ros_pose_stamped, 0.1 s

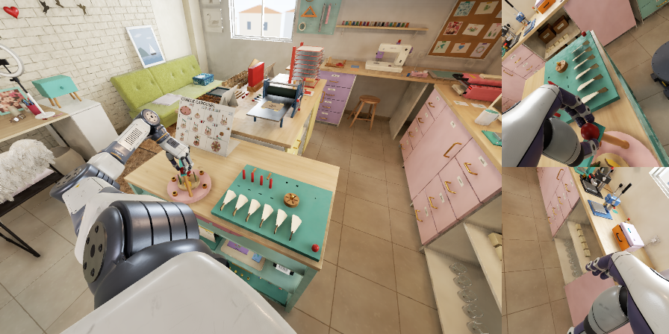R 515 -137 422, 0 0 -100, 96 -29 0, 96, tips 15 -12 123, 21 106 124, 4 106 125, -13 107 122, -28 104 102. L 236 684 201, 0 0 -100, -55 83 0, 23, tips 15 -27 124, 24 -64 126, 6 -66 126, -10 -43 56, -22 -42 51. Head 51 42. Camera 104 65 719, 47 58 -67, 77 -63 0
right_pose: {position: {x: 0.5151, y: -0.1366, z: 0.4222}, orientation: {x: 0.805, y: 0.594, z: 0.001, w: 0.001}}
right_gripper: {position: 0.0960}
right_thumb: {thumb_x: 0.0150, thumb_y: -0.0119, thumb_z: 0.1231}
right_index: {index_x: 0.0211, index_y: 0.1056, index_z: 0.1242}
right_middle: {middle_x: 0.0040, middle_y: 0.1062, middle_z: 0.1253}
right_ring: {ring_x: -0.0125, ring_y: 0.1067, ring_z: 0.1216}
right_little: {little_x: -0.0281, little_y: 0.1044, little_z: 0.1022}
left_pose: {position: {x: 0.2358, y: 0.6836, z: 0.2006}, orientation: {x: 0.289, y: -0.957, z: 0.000, w: 0.002}}
left_gripper: {position: 0.0225}
left_thumb: {thumb_x: 0.0148, thumb_y: -0.0274, thumb_z: 0.1244}
left_index: {index_x: 0.0236, index_y: -0.0643, index_z: 0.1257}
left_middle: {middle_x: 0.0063, middle_y: -0.0656, middle_z: 0.1256}
left_ring: {ring_x: -0.0101, ring_y: -0.0431, ring_z: 0.0558}
left_little: {little_x: -0.0218, little_y: -0.0418, little_z: 0.0510}
head: {pan: 0.886, tilt: 0.733}

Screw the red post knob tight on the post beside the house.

right_pose: {position: {x: 0.5142, y: -0.1367, z: 0.4226}, orientation: {x: 0.805, y: 0.594, z: 0.001, w: 0.001}}
left_pose: {position: {x: 0.2345, y: 0.6834, z: 0.2016}, orientation: {x: 0.519, y: -0.855, z: 0.001, w: 0.001}}
left_gripper: {position: 0.0312}
left_thumb: {thumb_x: 0.0148, thumb_y: -0.0235, thumb_z: 0.1245}
left_index: {index_x: 0.0237, index_y: -0.0702, index_z: 0.1258}
left_middle: {middle_x: 0.0060, middle_y: -0.0694, middle_z: 0.1257}
left_ring: {ring_x: -0.0101, ring_y: -0.0401, ring_z: 0.0588}
left_little: {little_x: -0.0218, little_y: -0.0418, little_z: 0.0540}
